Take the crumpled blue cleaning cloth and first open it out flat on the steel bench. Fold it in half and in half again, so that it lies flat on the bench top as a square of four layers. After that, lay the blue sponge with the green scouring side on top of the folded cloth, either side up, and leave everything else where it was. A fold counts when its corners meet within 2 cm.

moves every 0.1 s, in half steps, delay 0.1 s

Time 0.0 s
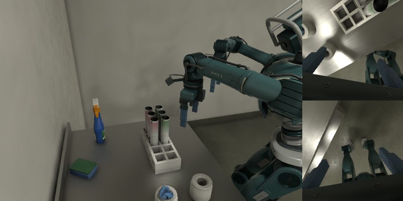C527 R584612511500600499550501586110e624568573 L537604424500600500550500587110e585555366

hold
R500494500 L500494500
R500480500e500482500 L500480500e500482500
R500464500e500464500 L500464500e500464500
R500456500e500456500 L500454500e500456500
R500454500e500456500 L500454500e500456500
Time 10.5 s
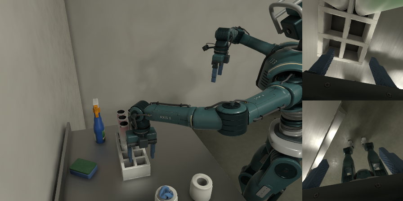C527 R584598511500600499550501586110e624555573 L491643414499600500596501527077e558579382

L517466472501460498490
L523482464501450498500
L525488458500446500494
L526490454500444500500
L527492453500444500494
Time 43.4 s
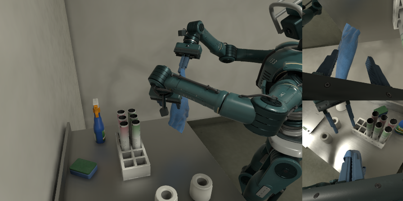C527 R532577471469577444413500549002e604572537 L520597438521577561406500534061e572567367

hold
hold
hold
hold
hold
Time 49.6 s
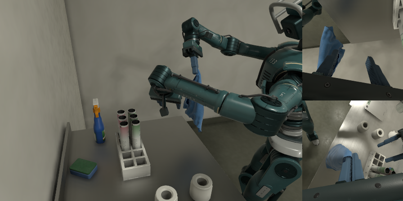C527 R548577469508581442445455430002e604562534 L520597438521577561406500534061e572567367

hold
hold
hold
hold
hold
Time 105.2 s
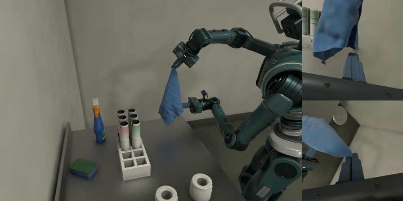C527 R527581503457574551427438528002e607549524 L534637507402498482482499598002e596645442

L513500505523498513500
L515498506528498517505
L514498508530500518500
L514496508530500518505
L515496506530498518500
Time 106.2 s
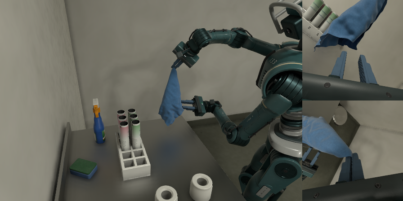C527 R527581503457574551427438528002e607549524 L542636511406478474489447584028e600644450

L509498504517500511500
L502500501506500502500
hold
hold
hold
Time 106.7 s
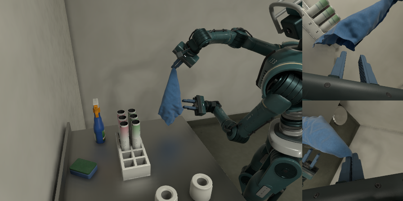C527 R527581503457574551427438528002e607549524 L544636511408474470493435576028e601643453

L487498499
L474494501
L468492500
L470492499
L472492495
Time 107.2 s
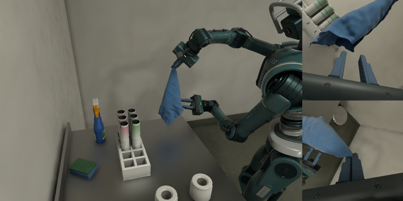C527 R527581503457574551427438528002e607549524 L539635511408474470493435576028e599642454

L471492491
L469492490
L471492491
L473492492
L473492492
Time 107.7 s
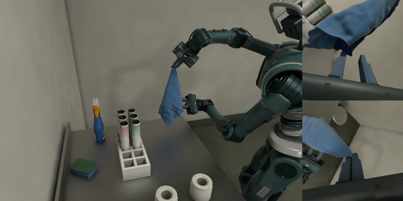C527 R527581503457574551427438528002e607549524 L531632509408474470493435576028e595641452

L482494495
hold
hold
L502500501500500500472
hold
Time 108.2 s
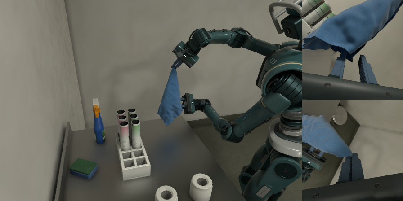C527 R527581503457574551427438528002e607549524 L528631508408474470493435576028e593641451

hold
hold
hold
hold
hold
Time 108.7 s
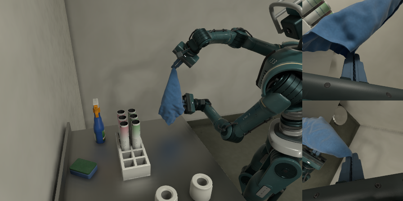C527 R527581503457574551427438528002e607549524 L528631508408474470493435576002e593641451

hold
hold
hold
hold
hold
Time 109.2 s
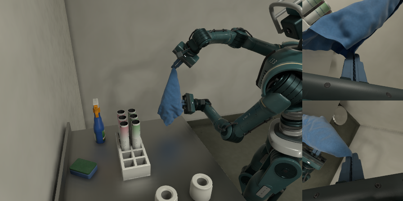C527 R527581503457574551427438528002e607549524 L528631508408474470493435576002e593641451

hold
hold
hold
hold
hold
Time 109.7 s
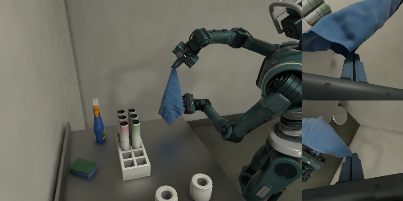C527 R527581503457574551427438528002e607549524 L528631508408474470493435576002e593641451

hold
hold
hold
hold
hold
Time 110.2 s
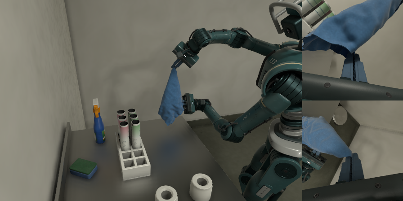C527 R527581503457574551427438528002e607549524 L528631508408474470493435576002e593641451

hold
hold
hold
hold
hold
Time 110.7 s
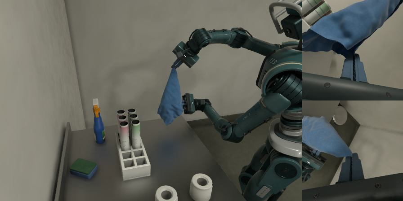C527 R527581503457574551427438528002e607549524 L528631508408474470493435576002e593641451

hold
hold
hold
hold
hold
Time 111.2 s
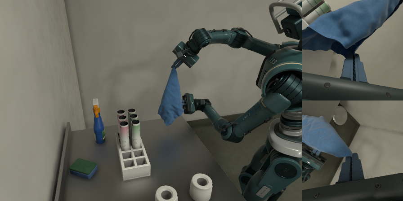C527 R527581503457574551427438528002e607549524 L528631508408474470493435576002e593641451

hold
hold
hold
hold
hold
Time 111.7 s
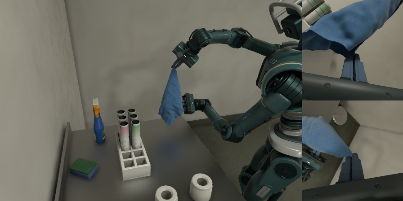C527 R527581503457574551427438528002e607549524 L528631508408474470493435576002e593641451

hold
hold
hold
hold
hold
R506502496490508503500 L498498499498498495500
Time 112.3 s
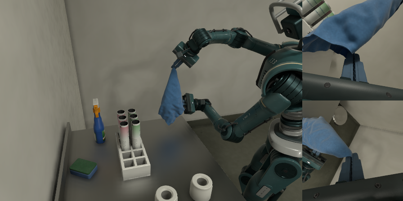C527 R527581503457574551427438528002e607549524 L528631508408474470493435576002e593641451

R514504491479518505500 L497494501494496489500
R517504489474522505500 L497494503492494486500
R516504491474520505500 L497492503492494488500
R516506491474520505500 L497492501492494488500
R515506489474520505500 L497494501494496487500
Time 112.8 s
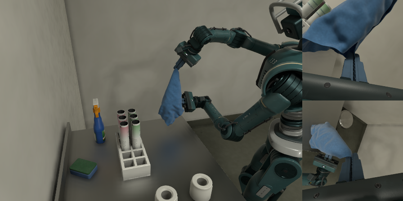C527 R531582501460581543435442548002e606550527 L527630509407481468485440579002e594640453

R515504489474520505500 L497494501494496487500
R515502489476522506500 L497494501492494486500
R515504489476520506500 L497492501492494488500
R515504489474520505500 L497492501492494488500
R514504491474520505500 L496494500494494487500
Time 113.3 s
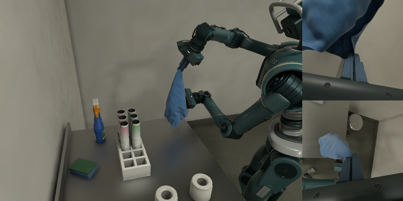C527 R535583498462587531450453572002e606552533 L526628509407490464474448582002e594639455

R515504489474520505500e501506524 L497494501494494487500
R513504488474520505500e503506525 L497492501492494486500
R513502488474520505500 L497492501492494486500
R515502489474520505500 L497494501492494488500
R513502490477518504500 L497494501494496489500
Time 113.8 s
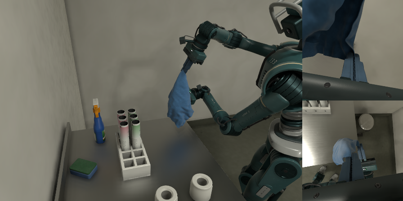C527 R539584494462591516468471590002e607554540 L526626509409500460463458583002e594637459

R507502494486512503500 L497496501497498492500
hold
hold
hold
hold
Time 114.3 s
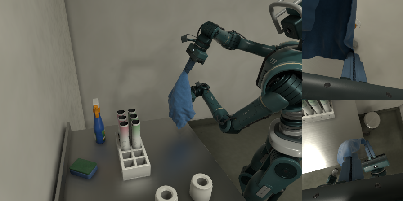C527 R540585493461591510477480595002e607556543 L525625510409504458460462583002e594636461

hold
hold
hold
hold
hold
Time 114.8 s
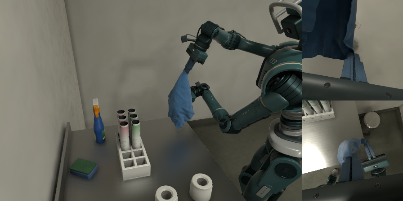C527 R540585493461591510477480595002e607556543 L525625510409504458460462583002e594636461

hold
hold
hold
hold
hold
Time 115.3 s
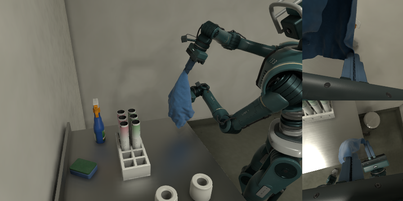C527 R540585493461591510477480595002e607556543 L525625510409504458460462583002e594636461

hold
hold
hold
hold
hold
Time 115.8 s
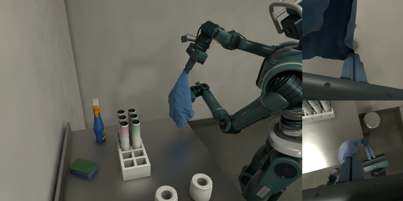C527 R540585493461591510477480595002e607556543 L525625510409503458460462583002e594636461

hold
hold
hold
hold
hold
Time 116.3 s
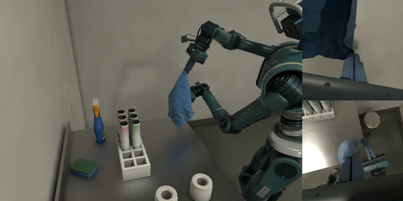C527 R540585493461591510477480595002e607556543 L525625510409503458460462583002e594636461

hold
hold
hold
hold
hold
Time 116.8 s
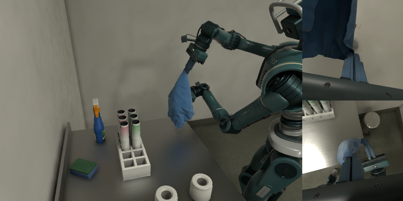C527 R540585493461591510477480595002e607556543 L525625510409504458460462583002e594636461

hold
hold
hold
hold
hold
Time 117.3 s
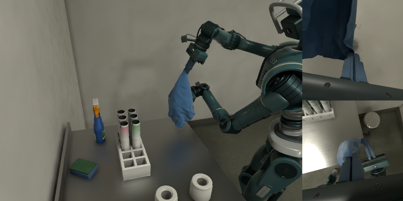C527 R540585493461591510477480595002e607556543 L525625510409504458460462583002e594636461

hold
hold
hold
hold
hold
hold
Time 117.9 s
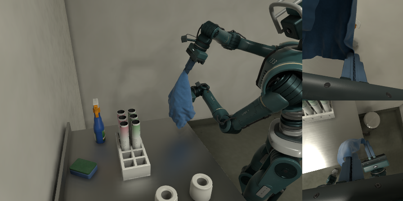C527 R540585493461591510477480595002e607556543 L525625510409504458460462583002e594636461

hold
hold
hold
hold
hold
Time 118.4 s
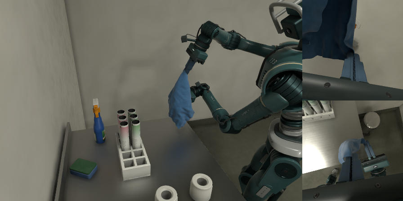C527 R540585493461591510477480595002e607556543 L525625510409504458460462583002e594636461

hold
hold
hold
hold
R494500498494508500500 L502500501498504495500
R487500495487516501500 L506500500495510492500
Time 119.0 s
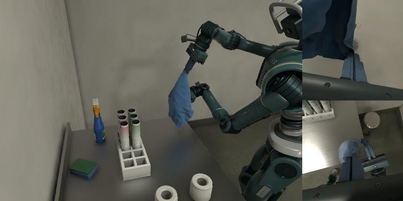C527 R540585493461591510478480596002e607556543 L525625510409504458460463584002e594636461

R483500493484518502500 L506500500494514489500
R482498495482520502500 L506500500494516489500
R482498497480522501500 L508500501492518488500
R481500495478524500500 L509500499492520486500
R479500494478524502500 L509500499491520484500
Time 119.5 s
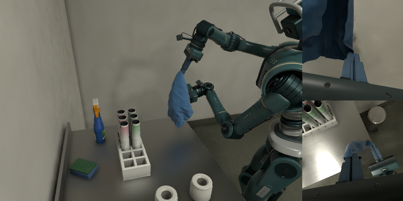C527 R535584492461592502497497600002e606558542 L527625510405512472470472591002e595640455

R477500493478526502500 L508500497491522486500
R476498495476528501500 L510500497491524486500
R476498495476526501500 L508500495489524483500
R474498494474526501500 L509498493488524482500
R474498496474526501500 L510498491486526482500
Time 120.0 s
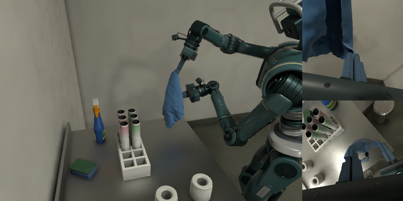C527 R529584490459591492522519596002e605561540 L530625509404525492488484598002e596643447

R474500496476526501500 L509498488486526482500e489504468
R473498498474526501500 L510496487486526482500
R474498501474524501500 L509496482486526482500
R475498503477522500500 L507496477486526480500
R475496503477522500500 L506496474484526481500
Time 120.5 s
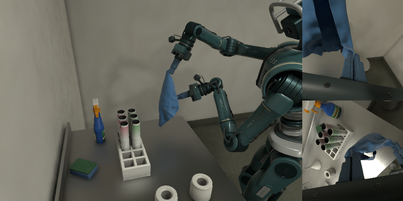C527 R522584490455587480544541580002e604564538 L532624505410542512512498599002e594645439

R476498501478518500500 L505494472482526480500
R480498503480516501500 L503492469480524479500
R481496504480514501500 L501490464479524481500
R485496505483512500500 L498490461479522481500
R488498504485510501500 L495488457478520481500
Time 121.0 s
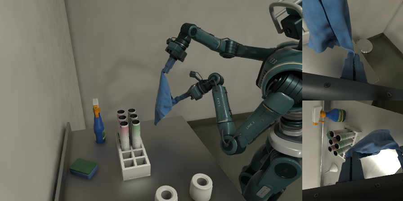C527 R516583491451582471556555563002e604566538 L534622496424561523537510592002e589643433

R490498505486508499500 L494486455478520481500
R490496505487506499500e502498505 L494482461481522484500e449470478
R493498502491504501500 L493480478487520490500e408436432
R497498501494502500500 L495492474489512489500e385398387
R497500501494502500500 L497502464488506487500e419408404
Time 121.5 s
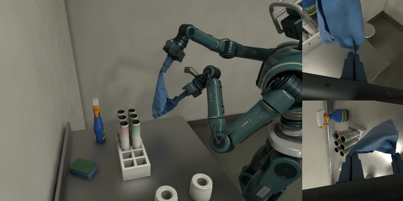C527 R514583491450579465559561553002e604567539 L532617487438574525555519581002e574634425

R497498501494502500500 L498498467490506487500e463446447
R497498501494502500500 L498488467488512487500e478460463
R496500499491502501500 L495484457484518485500e478454457
R497502497491500501500 L493480452485518483500e479448453
R497502497491500501500 L495478453485518483500e483446455
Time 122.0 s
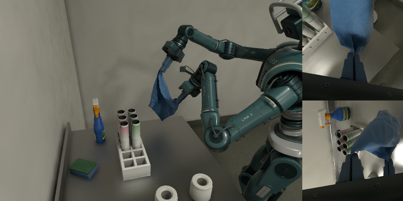C527 R513583491449576461560564547002e604569540 L531614476450584521567521571002e560616407

R498502495492502499500 L497476454487520484500e488446454
R500504496492502499500 L496474455489518485500e490446453
R500506494492500499500 L494472455489518485500e493448457
R500506494492500499500 L493472457491518486500e498452461
R501508492492502499500 L492472458492516486500e502454462
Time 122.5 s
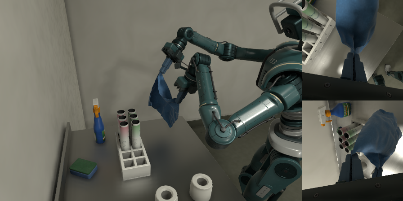C527 R512584490449574455561567542002e604571541 L530607463467593518581518555002e557602394

R503510493494502500500 L492472458494516487500e504452461
R505512493494502498500 L492472460494516487500e505456465
R503512493494502498500 L493472463496516488500e506462472
R503510493 L492472465497514490500e508464473
R503512493496500499500 L492472465499514491500e510464474
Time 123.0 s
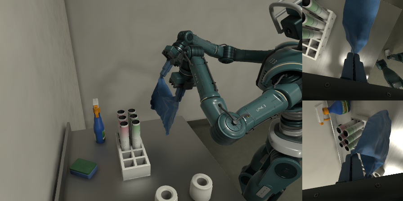C527 R513587488449571452562569537002e605575542 L528599453481597517591510541002e558589385

R503512493496502499500 L493474467499514491500e508468479
R503512493496502499500 L492476471498512493500e506472485
R502512494498502499500 L494478472498510493500e508474484
R501508496498502499500 L497478475500510494500e507474488
R501506496498502499500 L498486484501506496500e505484491
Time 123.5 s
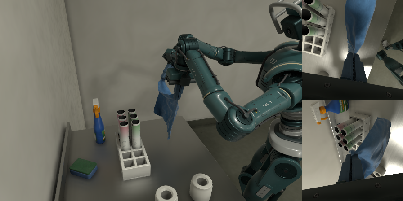C527 R514590486449571451563569534002e605578543 L527592444490598518595504530002e561581379

L498496495501502498500e501496498
R500500500
L500500500
hold
hold
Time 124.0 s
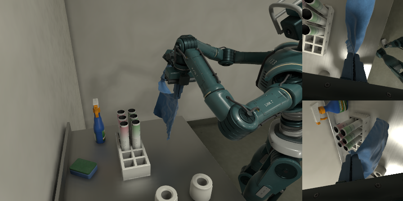C527 R514591486449571451564569533002e605579543 L527591443492598519596502528002e562579378

hold
hold
hold
hold
hold
